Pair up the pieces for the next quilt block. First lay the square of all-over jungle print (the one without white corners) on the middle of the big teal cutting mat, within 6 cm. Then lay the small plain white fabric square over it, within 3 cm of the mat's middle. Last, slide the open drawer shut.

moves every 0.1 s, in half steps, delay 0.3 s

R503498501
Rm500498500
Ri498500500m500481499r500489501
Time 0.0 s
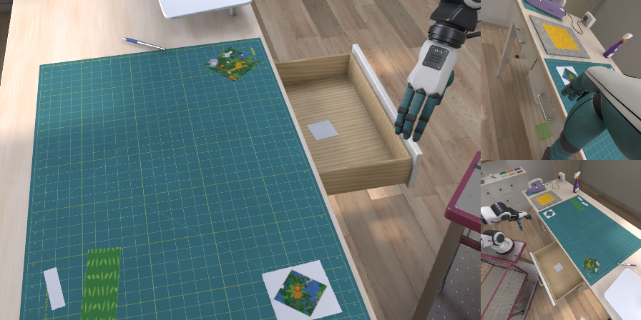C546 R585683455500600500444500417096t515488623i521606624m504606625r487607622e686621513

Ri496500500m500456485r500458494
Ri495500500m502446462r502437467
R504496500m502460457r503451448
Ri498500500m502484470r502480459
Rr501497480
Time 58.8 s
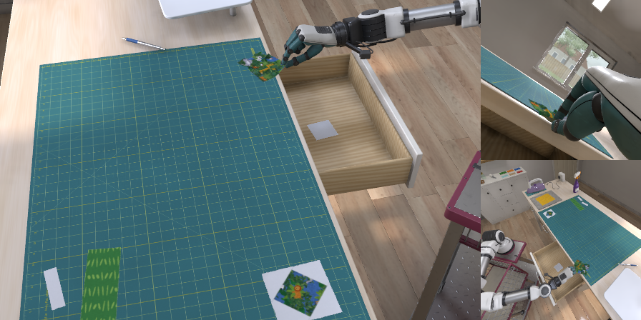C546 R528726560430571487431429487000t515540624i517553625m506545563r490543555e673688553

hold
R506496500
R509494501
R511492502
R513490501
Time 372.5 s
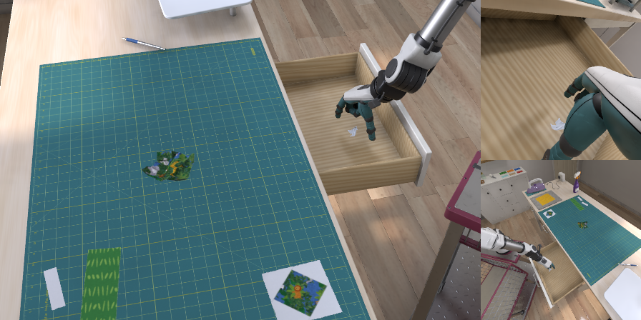C546 R570752525502600495441505581071t515488623i515605623m506543574r490540566e635615510

R515508482500528500500e490522525
R515510482500518500500e494522524
R513512484e497524527
R512514487e500526528
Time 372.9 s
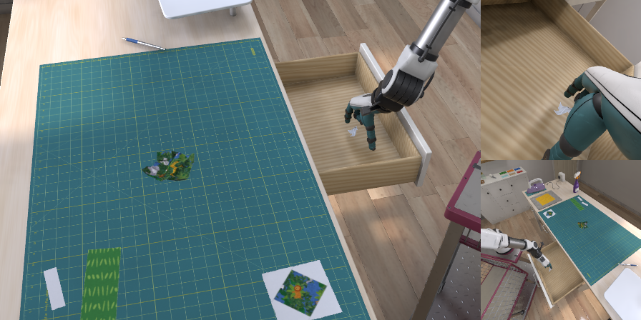C546 R573754520502600494464506593071t515488623i515605623m506543574r490540566e633618513

R507512491e502526529
R505510496e503524526
R504508499e503518518
R504504500
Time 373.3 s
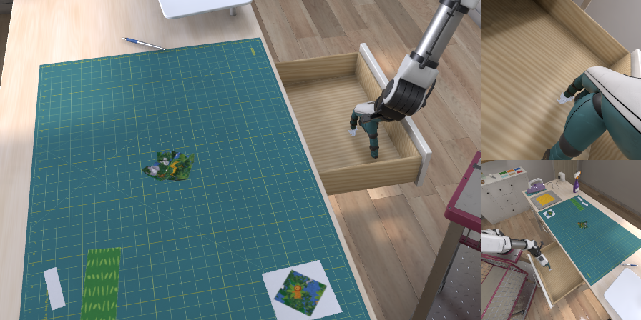C546 R575757517502600494469506595071t515488623i515605623m506543574r490540566e632623519

R504500499
hold
hold
R503498501
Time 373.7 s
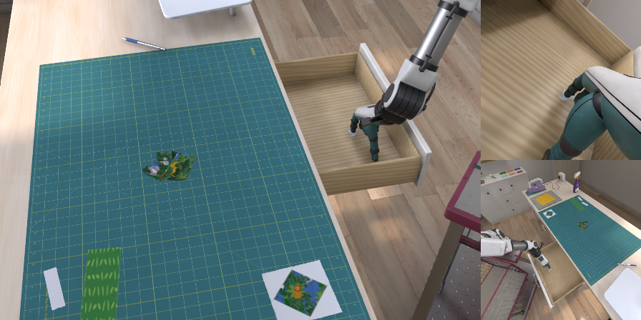C546 R576759517502600494469506595071t515488623i515605623m506543574r490540566e632627523

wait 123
R500498500500504500500
R497496499500510500500
R495496498500514500500
R493496498500518500500
R490496497498524501500
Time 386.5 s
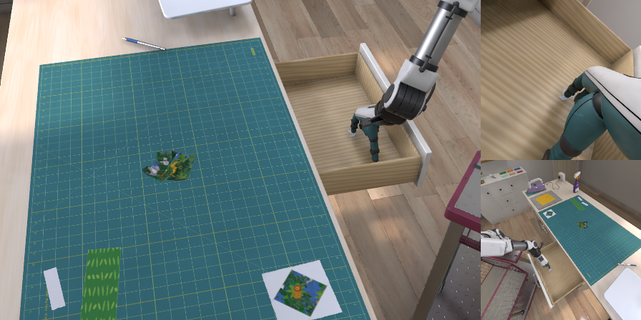C546 R575759517502600494470506595071t515488623i515605623m506543574r490540566e632627523

R489496498500528500500
R487494499500530500500
R487494500500532500500
R485494501501534502500
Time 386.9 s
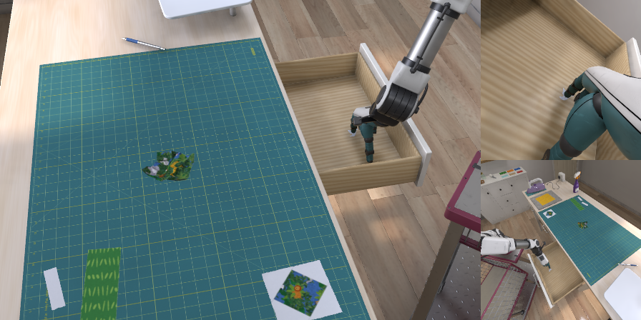C546 R574758516501600493483507598071t515488623i515605623m506543574r490540566e628628522

R485494501501536502500
R486494503500534500500
R486496503500534500500
R484498504498534501500
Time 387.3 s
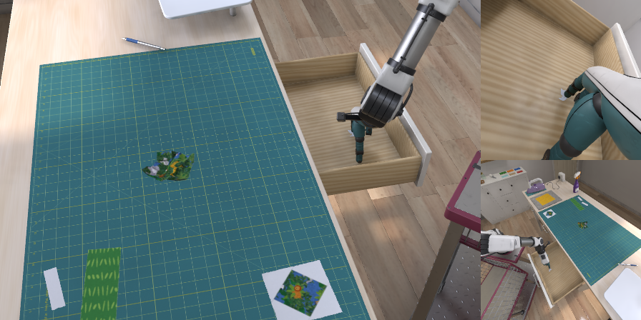C546 R570758516498600493507507600071t515488623i515605623m506543574r490540566e622629521

R485496506498534501500
R488496507500534500500
R488496509500534500500
R489498511500534500500
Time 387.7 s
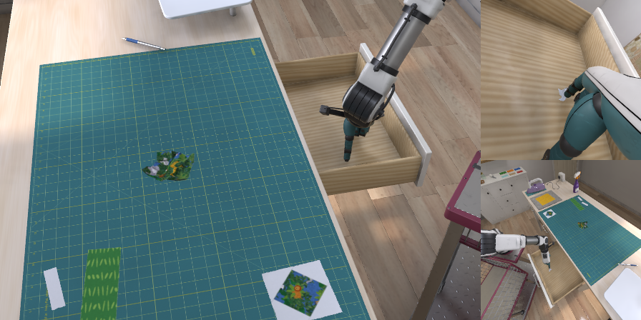C546 R566758517496600494532507594071t515488623i515605623m506543574r490540566e617632522

R489498511500534500500e489526515
R489496511500532500500e495534526
R489496511500532500500e496532523
R490496512501534502500e492522512
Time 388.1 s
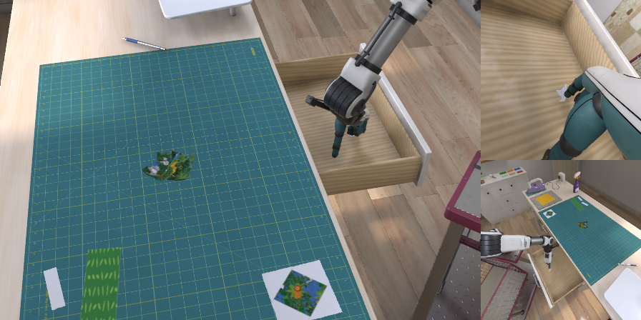C546 R563757518495600495555507583071t515488623i515605623m506543574r490540566e614635523

R490496512501534502500
R492496514498534501500
R492498514498534501500
R495500515500534500500
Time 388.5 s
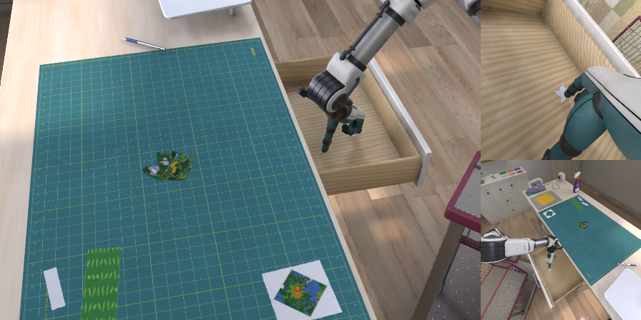C546 R560757520493600496574507567071t515488623i515605623m506543574r490540566e612641527

R495498515500534500500
R497498516501534502500
R497500516501534502500
R498500518500532500500e503526518
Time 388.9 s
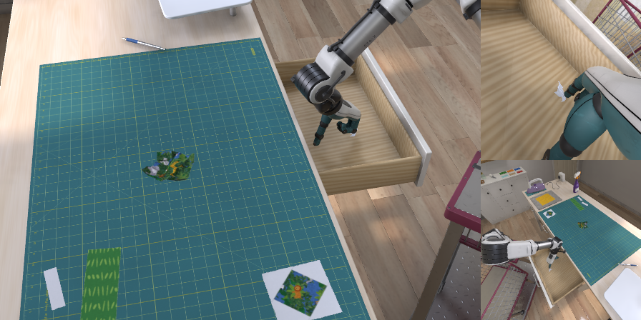C546 R558757523492600498589508546071t515488623i515605623m506543574r490540566e611644528

R500500517498532501500e510534526
R502500516498532501500e511530524
R501500515500530500500
R500500511501526502500
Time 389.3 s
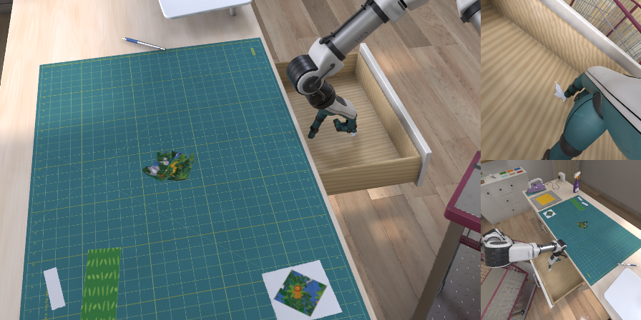C546 R557758527492600500597508522071t515488623i515605623m506543574r490540566e611648531

R502498510501520502500
R504498509500514500500
R503500507500510500500
R503502503500506500500
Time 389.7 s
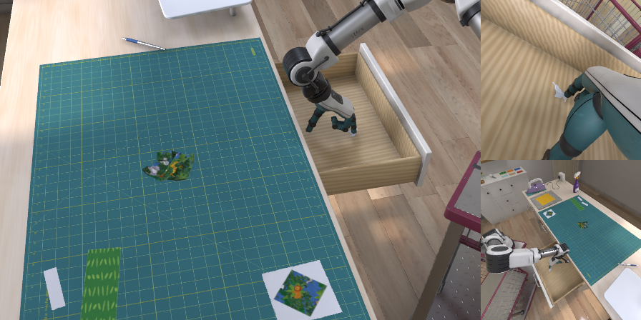C546 R557758530491600502600509500071t515488623i515605623m506543574r490540566e613653534

R503506501
R502508499
R503508501
R503504503498496501500
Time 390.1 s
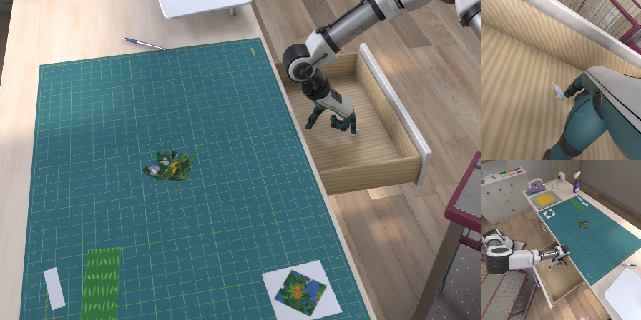C546 R557759531491600502599509492071t515488623i515605623m506543574r490540566e613654535

R504504505499492503500
R505504507501488502500i502500500
R506502511501484502500i503500501
R505502513501480502500i503499501
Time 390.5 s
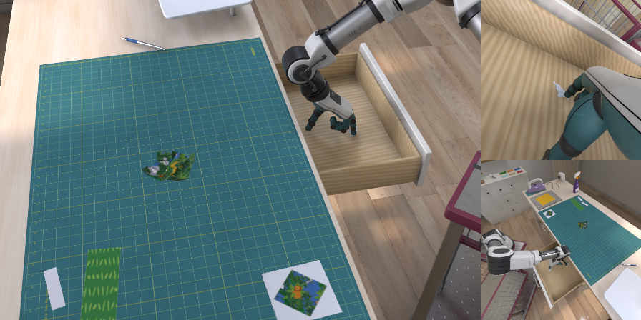C546 R557760531492600502599508493071t515488623i514605623m506543574r490540566e612655535

R505500513501480502500i503497501
R505500513501478504500i503496501
R507502512500478504500i502495502
R506502511499480503500i502494502
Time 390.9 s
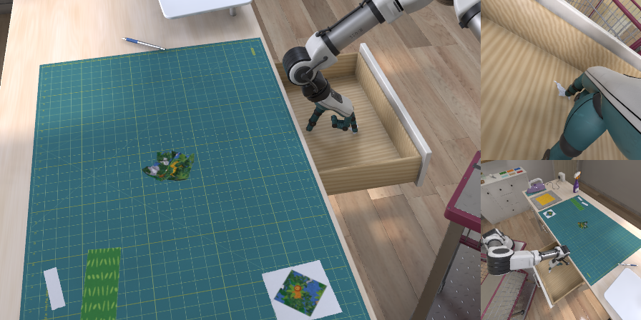C546 R557760533493600501600507503073t515488623i514608622m506543574r490540566e613655535

R504502509501482502500i502492503
R504502509501484502500i502491503
R503502507500488504500i502490503
R501504504500494504500i502491503
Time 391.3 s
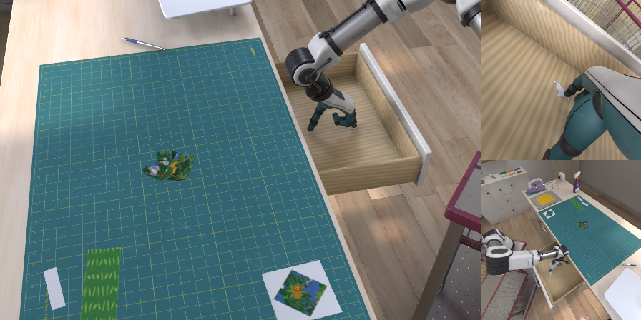C546 R558760535492600500598507518072t515488623i515606623m506543574r490540566e614654535

R501504502i502491502
R501504502i502491502
Ri502490502
Ri502491502
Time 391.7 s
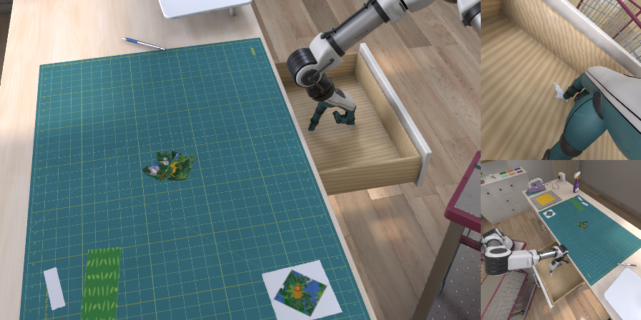C546 R558760537493600499596507525070t515488623i515602625m506543574r490540566e614653535

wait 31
R499506509499498503500
R496506518501498502500
R493506528501498504500e496504501
R492506537502496506500
